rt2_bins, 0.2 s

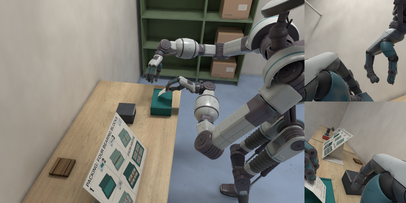R 702 -247 164, 5 40 -92, 44 82 38, 40, tips 22 28 153, 30 88 155, 6 88 154. L 592 -181 150, 87 1 -50, -49 -15 -86, 0, tips 22 -48 153, 30 -64 154, 6 -67 154. Base. Camera 493 1080 1018, 13 -78 -61, -99 -16 -1

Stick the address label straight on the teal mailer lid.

0 124 132 126 127 117 144 170 128 128 128 128 128 128 128 128 128 128 128 127 128 128 128 255 128 129 128 128 128 128 128 129 128 128 128 128
